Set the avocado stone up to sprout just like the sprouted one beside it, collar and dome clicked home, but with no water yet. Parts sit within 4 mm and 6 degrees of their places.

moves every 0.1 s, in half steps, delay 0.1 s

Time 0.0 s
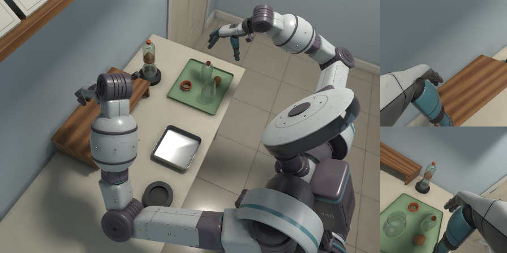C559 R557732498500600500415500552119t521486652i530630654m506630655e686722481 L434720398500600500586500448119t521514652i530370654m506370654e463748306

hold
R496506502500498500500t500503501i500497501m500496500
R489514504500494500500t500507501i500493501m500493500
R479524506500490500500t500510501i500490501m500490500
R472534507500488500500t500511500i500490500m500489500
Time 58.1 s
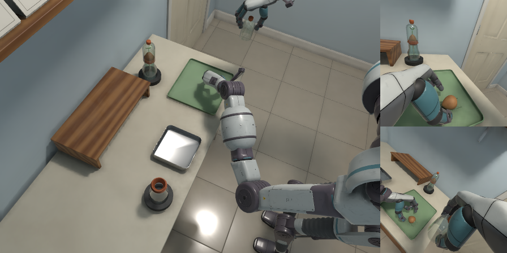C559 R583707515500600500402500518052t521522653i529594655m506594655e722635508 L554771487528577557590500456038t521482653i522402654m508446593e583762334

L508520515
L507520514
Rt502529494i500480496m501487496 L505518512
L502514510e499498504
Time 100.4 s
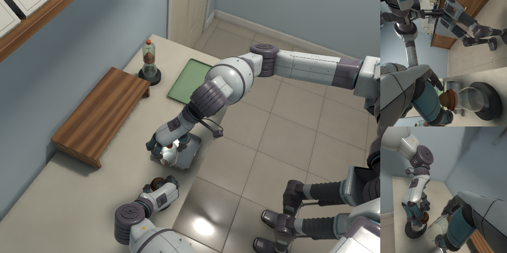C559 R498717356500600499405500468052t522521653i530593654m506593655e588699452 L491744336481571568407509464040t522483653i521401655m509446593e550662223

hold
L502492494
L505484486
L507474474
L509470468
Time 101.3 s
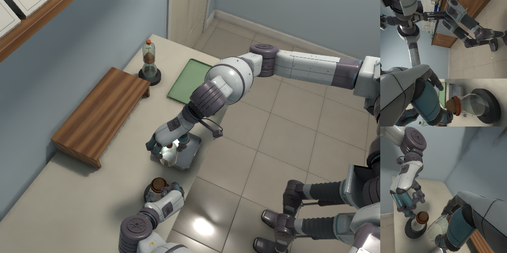C559 R498718356500600499405500468052t522521653i530593654m506593655e588700453 L496734324474570567410508457040t522483653i521401655m509446593e563662210

L535502472505476507500
L534504474505476507500
L534504474505478507500
L534504471503478508500
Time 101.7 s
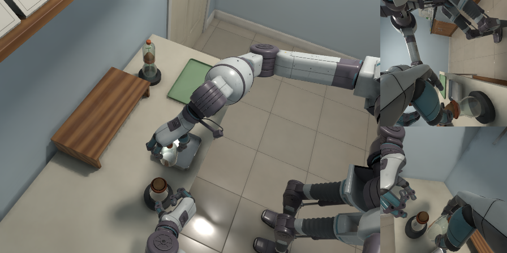C559 R498718356500600499405500468052t522521653i530593654m506593655e588700453 L503735319459566563418504442040t522483653i521401655m509446593e578665199

L534504471503476508500
L534502474505476507500
L534502474505476507500e579518465
L532504475503476508500e577520470
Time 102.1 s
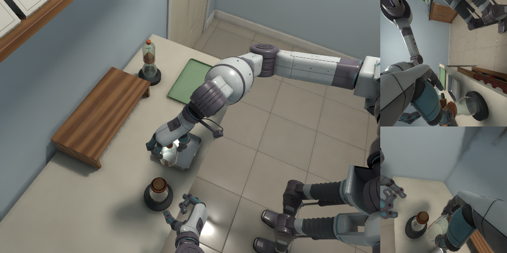C559 R498718356500600499405500468052t522521653i530593654m506593655e587700453 L510736312443561555431501427040t522483653i521401655m509446593e594668191

L530504478505480507500
L523500483503484505500
L518504486502488504500
L511502491502492504500
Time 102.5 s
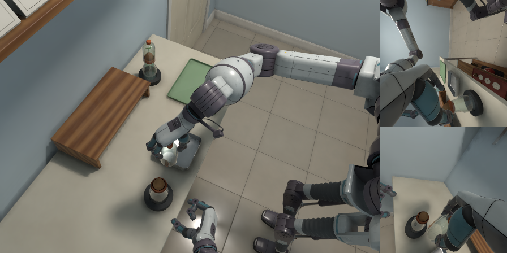C559 R498717356500600499405500468052t522521653i530593654m506593655e588700452 L514736309435558549439500421040t522483653i521401655m509446593e606670187

L507500495501496501500
hold
hold
hold
R498500493
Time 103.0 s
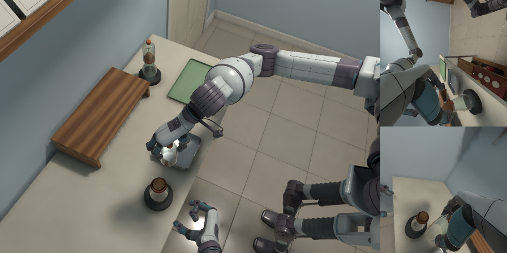C559 R498718356500600499405500468052t522521653i530593654m506593655e587700452 L514736308434558549441500419040t522483653i521401655m509446593e608670186

R495500488
R493500478
R490498472
R486498464
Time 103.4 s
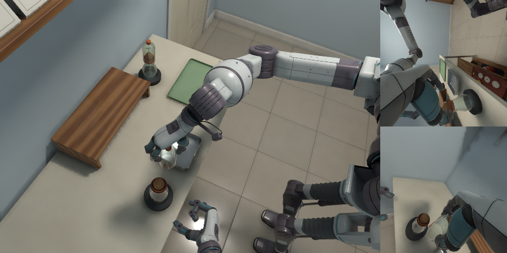C559 R496717351500600500405500468052t522521653i530593654m506593655e585699449 L514736308434558549441500419040t522483653i521401655m509446593e608670186

R483500459
R482500454
R482500454
R483504456
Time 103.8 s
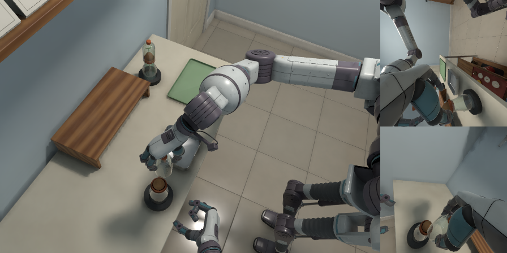C559 R492718343500600500405500468052t522521653i530593654m506593655e581698440 L514736308434558549441500419040t522483653i521401655m509446593e608670186

R485514460e485496468
R490528475
R496540489
R501542499
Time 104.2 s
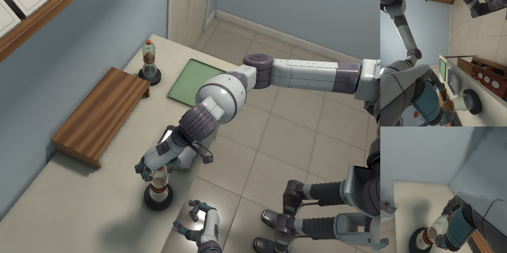C559 R490723337500600500405500468052t522521653i530593654m506593655e580700436 L514736308434558549441500419040t522483653i521401655m509446593e608670186

R501536501
R499526501
R500518500
R500508500
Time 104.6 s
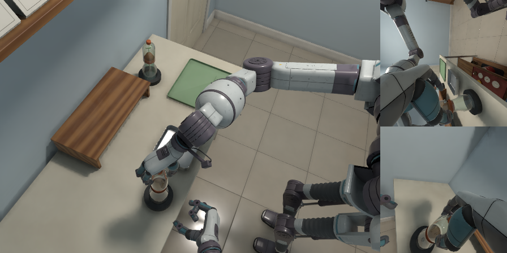C559 R490729337500600500405500468052t522521653i530593654m506593655e581703436 L514736308434558549441500419040t522483653i521401655m509446593e608670186

Rt503531493i500482496m500488496
R500500500
hold
hold
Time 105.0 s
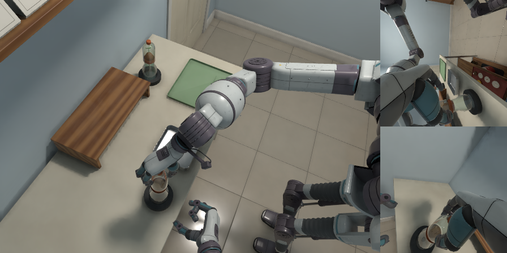C559 R490729337500600500405500468052t522521653i530593654m506593654e581704436 L514736308434558549441500419040t522483653i521401655m509446593e608670186

hold
R497500500
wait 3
R500500500
R500502500
R500504500
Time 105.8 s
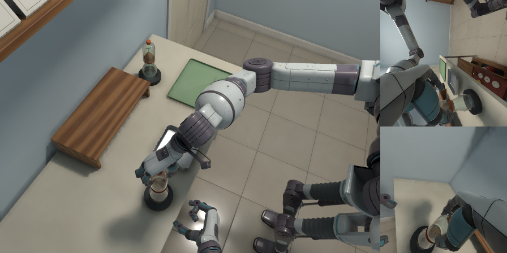C559 R490730337500600499405500468052t522521653i530593654m506593654e581704436 L514736308434558549441500419040t522483653i521401655m509446593e608670186

R500506500
R500506500
R500508500
R500506500
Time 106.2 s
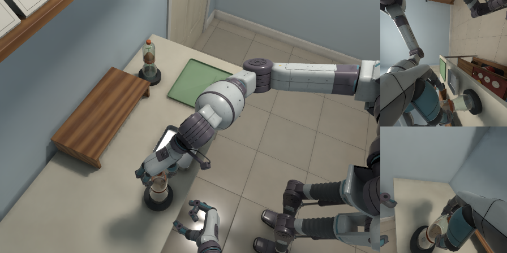C559 R490731337500600499405500468052t522521653i530593654m506593654e581704436 L514736308434558549441500419040t522483653i521401655m509446593e608670186

R500506500
R500504500
R500504500
hold
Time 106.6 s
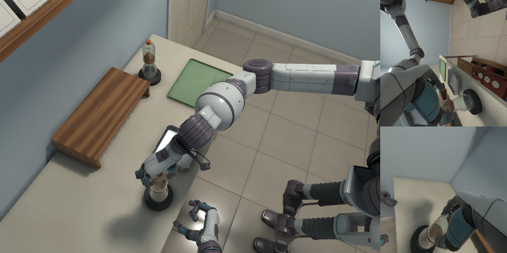C559 R490732337500600499405500468052t522521653i530593654m506593654e582705436 L514736308434558549441500419040t522483653i521401655m509446593e608670186

hold
hold
R500502500t502537490i499478495m500487496
R500504500t502538490i499477495m500486496
R500506500t503539490
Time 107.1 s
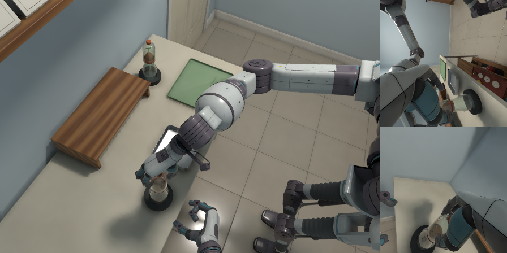C559 R490733337500600499405500468051t522521653i530593654m505593654e582705435 L514736308434558549441500419040t522483653i521401655m509446593e608670186

R500506500
R500510500
R500512500
R499512501
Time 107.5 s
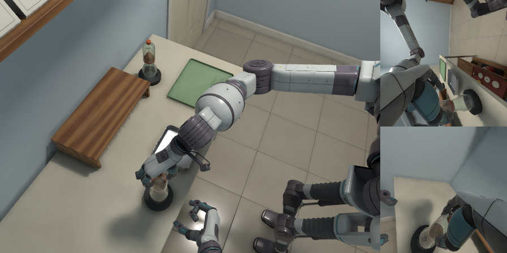C559 R490733337500600499405499468051t522521653i530593654m505593654e582706435 L515736308434558549441500419040t522483653i521401655m509446593e608670186

R499514501
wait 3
R499510499
R499508499
R499504501
R499502501
R500498500t502538489m501486496
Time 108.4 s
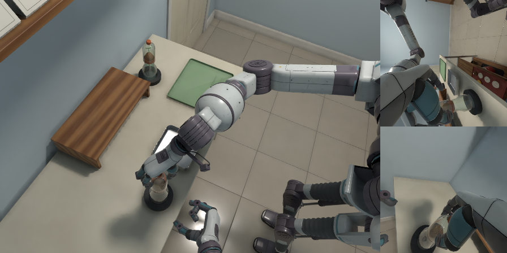C559 R490733337500600500405500468051t522521653i530593654m505593654e582706435 L514736308434558549441500419040t522483653i521401655m509446593e608670186

R500494500
R500492500
R500492500
R500492500e497488503
hold
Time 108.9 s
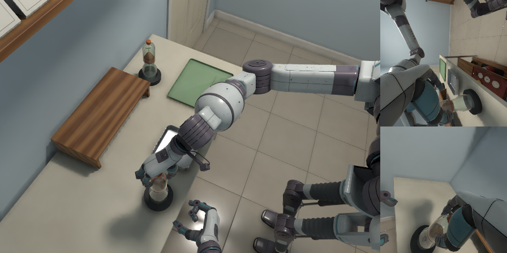C559 R490732337500600499405500468051t522522653i530593655m505593654e582705436 L514736308434558549441500419040t522483653i521401655m509446593e608670186

hold
hold
hold
hold
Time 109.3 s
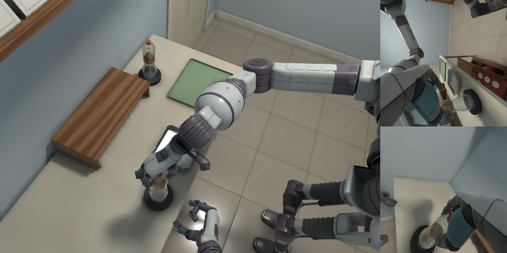C559 R490732337500600499405500468051t522522653i530593655m505593654e581704436 L514736308434558549441500419040t522483653i521401655m509446593e608670186

hold
R500500500
R500502500
R501504499
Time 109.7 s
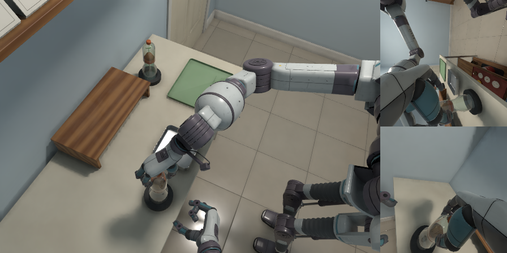C559 R490732337500600499405500468051t522522653i530593655m505593654e582704436 L514736308434558549441500419040t522483653i521401655m509446593e608670186

R503502500
R501502501
R500502500
R500500500
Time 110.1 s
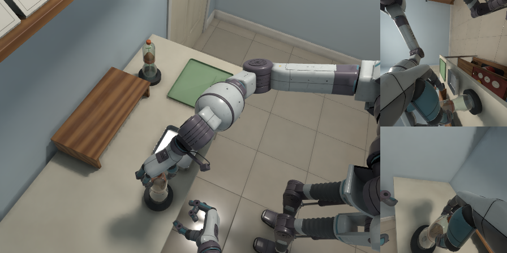C559 R490733337500600499405500468051t522522653i530593655m505593654e582705436 L514736308434558549441500419040t522483653i521401655m509446593e608670186

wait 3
R500502500t500520496i499488498m501493498
Rt501500500i500499500m500499500
Rt500499500i500501500m500501500
hold
Rt500501500i500501500m500501500
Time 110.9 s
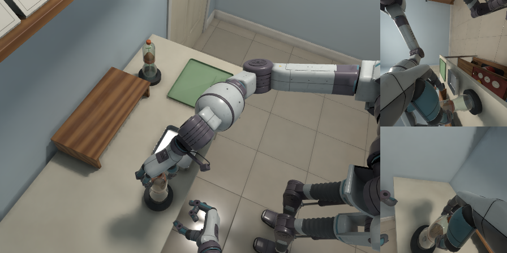C559 R490733337500600499405500468056t522519653i530595655m506595654e582705436 L514736308434558549441500419040t522483653i521401655m509446593e608670186

Rt500500499i500501500m500501500
Rt500496500i500505500m500505500
Rt500492500i500509500m500509500
Rt500490501i500511500m500511500
Rt499491500i500510500m500511500
Rt500491500i500510500m500510500
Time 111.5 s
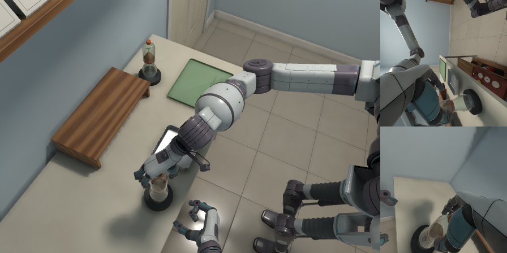C559 R490733337500600500405500468074t522511653i530605655m505605655e582705436 L514736308434558549441500419040t522483653i521401655m509446593e608670186

Rt500492500i500508500m500509500
Rm500505500
hold
hold
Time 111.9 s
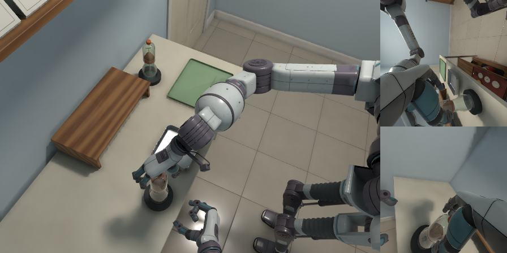C559 R490733337500600499405500468093t522501653i530614655m505615655e582705436 L514736308434558549441500419040t522483653i521401655m509446593e608670186

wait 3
R500488500
R500476500
R500460500
R500448500
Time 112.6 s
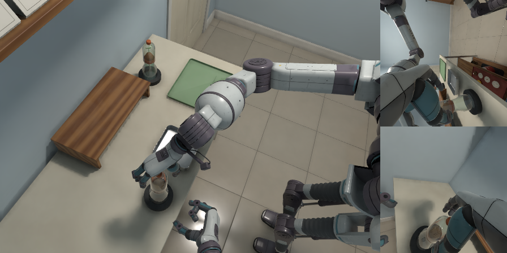C559 R490729337500600500405500468093t522501653i530614655m505615655e581703436 L514736308434558549441500419040t522483653i521401655m509446593e608670186

R500432500
R502424504e482436511
R508430518e489424533
R515444540e504444546
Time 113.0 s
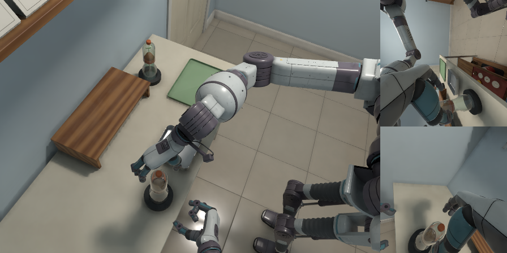C559 R490714338499600500405499468093t522501653i530614655m505615655e578691438 L514736308434557549441500419040t522483653i521401655m509446593e608670186

R522472562e519484554
R526490574e529504563
R529502579e535510569
R529500579
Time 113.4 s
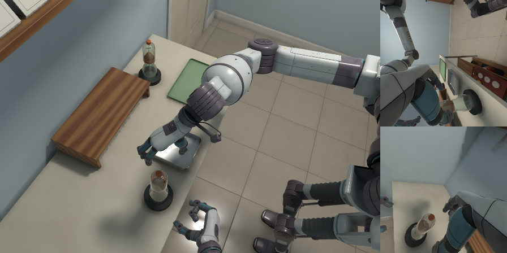C559 R496710352499600499405499468093t522501653i530614655m505615655e584690452 L514736308434558549441500419040t522483653i521401655m509446593e608670186

R527506578
R525512578
R523516579e544528553
R523518579e547528550
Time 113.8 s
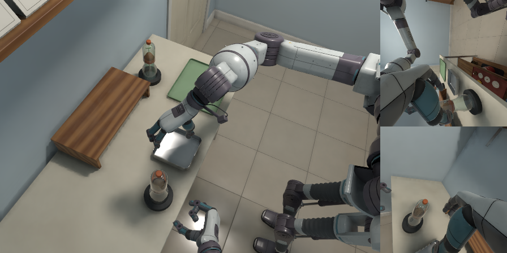C559 R501712369499600499405499468093t522501653i530614655m505615655e593694464 L514736308434557549441500419040t522483653i521401655m509446593e608670186

R522518578
R523516577
R521516567
R515514556
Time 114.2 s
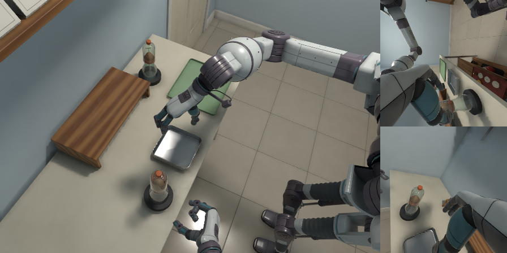C559 R506716386499600499405499468093t522501653i530614655m505615655e604698475 L514736308434558549441500419040t522483653i521401655m509446593e608670186

R511510542
R508506531
hold
R502502504
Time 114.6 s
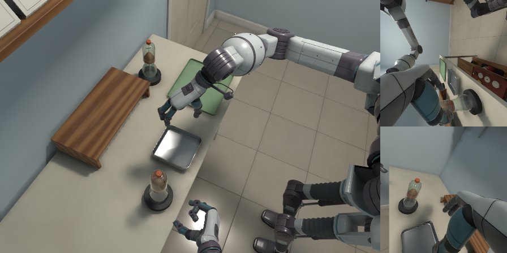C559 R508717391500600499405499468093t522501653i530614655m505615655e608699479 L514736308434558549441500419040t522483653i521401655m509446593e608670186

hold
hold
hold
hold
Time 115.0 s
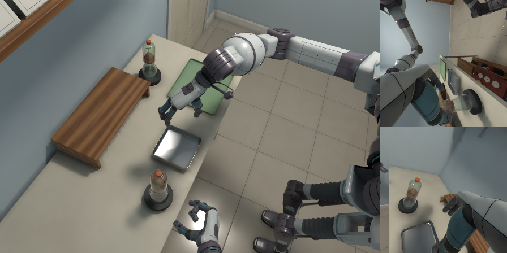C559 R508718391500600499405500468093t522501653i530614655m505615655e608700479 L514736308434558549441500419040t522483653i521401655m509446593e608670186

hold
hold
hold
hold
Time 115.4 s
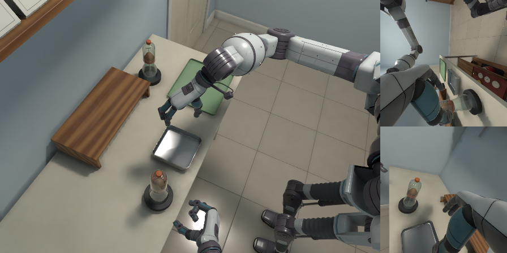C559 R508718391500600499405500468093t522501653i530614655m505615655e608699479 L514736308434558549441500419040t522483653i521401655m509446593e608670186

done
